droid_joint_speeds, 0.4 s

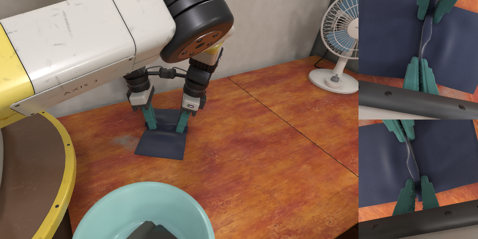R joints -1 73 35 74 -40 56 -102, 616 115 18, -19 12 -97, 54 84 0, 13. L joints 6 46 -2 124 -35 -2 -6, 538 165 19, 19 -12 -97, -54 -84 0, 3. Camera 311 -428 547, 38 68 -62, 89 -46 3

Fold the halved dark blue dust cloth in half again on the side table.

[0.00, 0.02, 0.00, -0.02, 0.00, 0.00, -0.01, 0.74, 0.00, 0.03, 0.00, -0.01, 0.00, -0.01, 0.00, 0.85]
